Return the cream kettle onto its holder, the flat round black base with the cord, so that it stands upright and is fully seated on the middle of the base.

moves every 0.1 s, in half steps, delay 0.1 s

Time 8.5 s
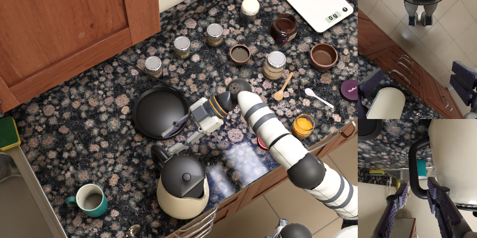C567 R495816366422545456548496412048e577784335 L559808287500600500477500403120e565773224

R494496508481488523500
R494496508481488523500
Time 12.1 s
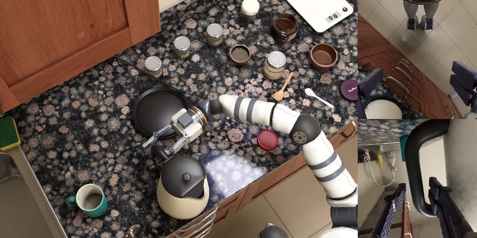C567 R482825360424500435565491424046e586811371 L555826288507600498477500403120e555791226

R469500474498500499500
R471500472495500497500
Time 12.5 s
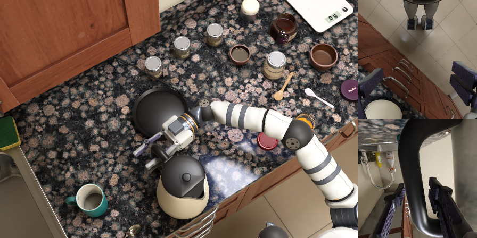C567 R475826355424500435565490425046e580813368 L555826288507600498477500403120e555791226

R477502477478500480500
R481502482480500484500
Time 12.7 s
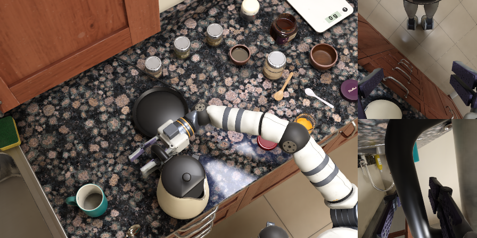C567 R472826352424500435564481425046e578814366 L555826288507600498477500403120e555791226

R485498487488500489500
R490500490493500495500
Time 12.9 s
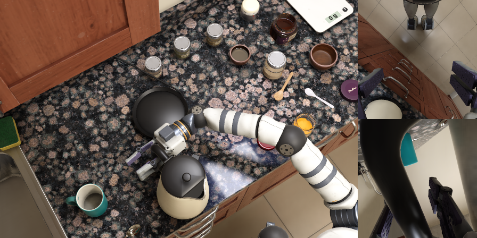C567 R471826350424500435563473427046e576814364 L555826288507600498477500403120e555791226

R493500495
R498500499500502500500
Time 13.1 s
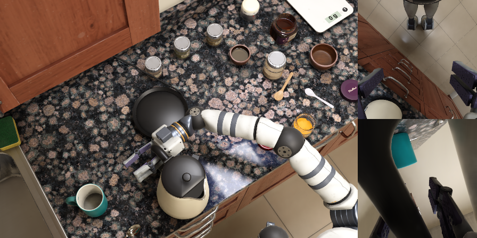C567 R469826349424500435562468428046e575815363 L555826288507600498477500403120e555791226

hold
hold
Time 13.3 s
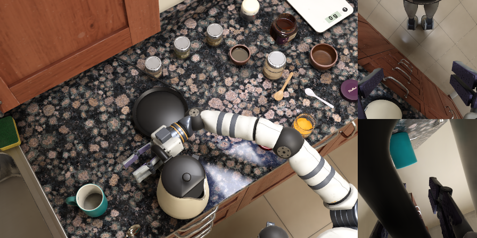C567 R468826348424500435562468428046e575815363 L555826288507600498477500403120e555791226

hold
R498502503500500500460
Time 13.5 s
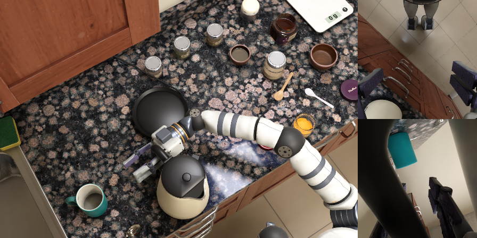C567 R469826348424500435561468428046e575815363 L555826288507600498477500403120e555791226

R498504503500500500460
R499504502500500500460
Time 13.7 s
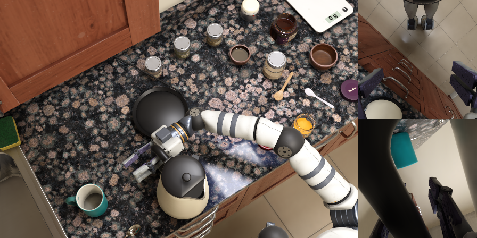C567 R468826349424500435561468428046e575815363 L555826288507600499477500403120e555791226

hold
hold
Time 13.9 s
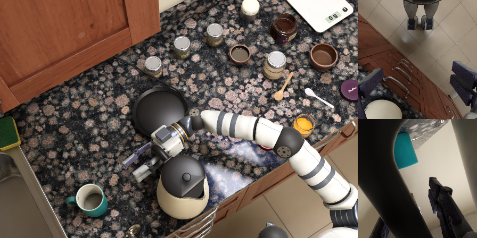C567 R468826349424500435561468428045e575815363 L555826288507600499477500403120e555791226

R500500500500500500464
R499500504
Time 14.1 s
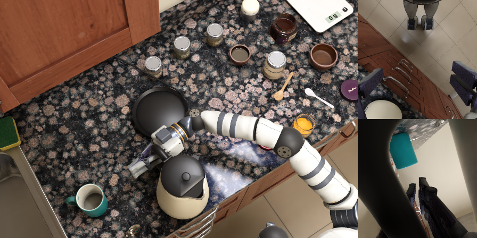C567 R468826349424500436561469427000e575815363 L555826288507600499477500403120e555791226

L500500500
hold
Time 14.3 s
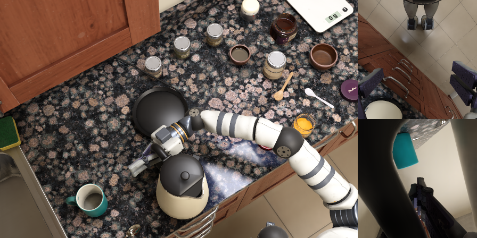C567 R468827349424500435562469427000e575815363 L555826288507600498477500403120e555791226

hold
hold
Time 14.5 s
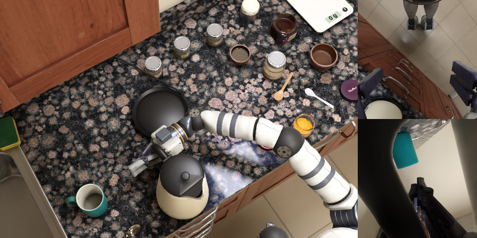C567 R468826349424500436562470427000e575815364 L555826288507600499477500403120e555791226

R502496501496498495500
hold
